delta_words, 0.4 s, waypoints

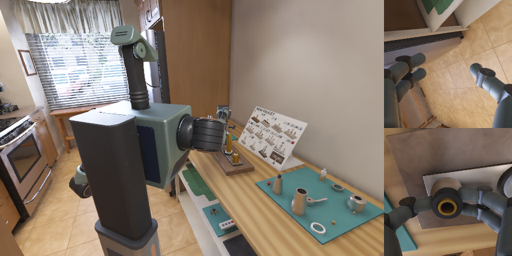R 186 575 1139, 0 100 0, 13 0 -99, 28, tips 0 -25 130, 12 19 131, -12 21 131. L -313 698 1125, 17 72 68, -22 70 -68, 60, tips 0 39 145, 12 -38 147, -12 -38 146. Base. Camera 1498, -2 37 93, 100 5 0

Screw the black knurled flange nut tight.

R right 0 open 16t500494500i500512500m500509499 L right 0t500500500i500500500m500500500 B500500500
